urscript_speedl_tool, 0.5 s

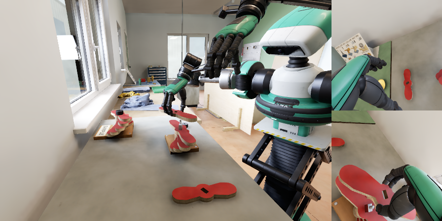R 37 198 642, 1 100 0, -82 0 -57, 45, tips 15 14 125, 24 74 125, 6 74 125, -10 43 56, -22 42 51. L 155 30 443, 0 100 0, 84 0 55, 96, tips 15 12 123, 21 -106 124, 4 -106 125, -13 -107 122, -28 -104 102. Base. Camera 362, -1 29 96, 100 2 0

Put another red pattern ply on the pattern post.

speedl(in_tool([-0.025, -0.005, 0.027, 0.01, 0.01, 0.25]), a=5) # right
rq_move(175) # right
set_thumb([0.000, 0.000, 0.000]) # right
set_index([0.000, 0.000, 0.000]) # right
set_middle([0.000, 0.000, 0.000]) # right
set_ring([0.000, 0.000, 0.000]) # right
set_little([0.000, 0.000, 0.000]) # right
speedl(in_tool([0.000, 0.000, 0.000, 0.00, 0.00, 0.00]), a=5) # left
rq_move(0) # left
set_thumb([0.000, 0.000, 0.000]) # left
set_index([0.000, 0.000, 0.000]) # left
set_middle([0.000, 0.000, 0.000]) # left
set_ring([0.000, 0.000, 0.000]) # left
set_little([0.000, 0.000, 0.000]) # left
set_base([0.000, 0.000, 0.000])
